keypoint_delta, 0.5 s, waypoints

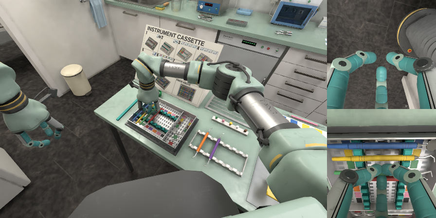R -63 529 452, 0 100 0, 90 0 43, 5, tips 0 -8 147, 7 4 147, -14 9 147. L -361 420 249, 1 100 0, 99 -1 15, 20, tips 0 18 146, 16 -9 147, -15 -9 147. Base. Head -11 49. Camera 564, 0 75 66, 100 0 0

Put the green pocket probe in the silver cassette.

R501503500504499502495499498t500502499i497499498m505497497 L500500500504500501495500499t500501501i499500500m500500500 B500500500
